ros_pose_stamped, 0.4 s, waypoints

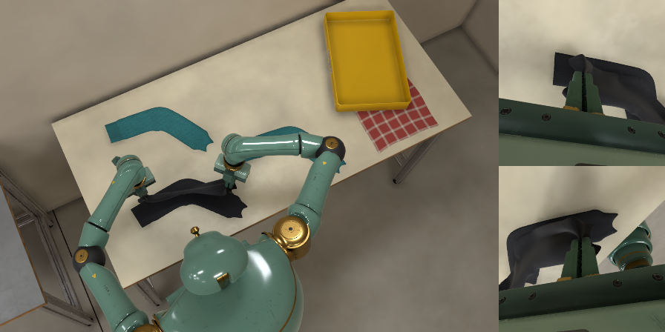R 389 -255 903, -12 21 -97, -87 -50 0, 3. L 544 1 902, 0 0 -100, -9 -100 0, 3. Base. Camera -117 131 2679, 27 -25 -93, -61 -79 3
right_pose: {position: {x: 0.3894, y: -0.2546, z: 0.9027}, orientation: {x: -0.859, y: 0.497, z: 0.105, w: 0.061}}
right_gripper: {position: 0.0031}
left_pose: {position: {x: 0.5444, y: 0.0014, z: 0.9021}, orientation: {x: -0.999, y: 0.045, z: -0.001, w: 0.000}}
left_gripper: {position: 0.0030}
base: {forward: 0.0000, left: 0.0000, turn_left: 0.000}

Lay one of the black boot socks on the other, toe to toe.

right_pose: {position: {x: 0.3585, y: -0.2404, z: 0.8491}, orientation: {x: -0.860, y: 0.496, z: 0.104, w: 0.059}}
right_gripper: {position: 0.0000}
left_pose: {position: {x: 0.5166, y: 0.0131, z: 0.8476}, orientation: {x: -0.999, y: 0.040, z: -0.004, w: 0.002}}
left_gripper: {position: 0.0004}
base: {forward: -0.0002, left: 0.0005, turn_left: 0.001}
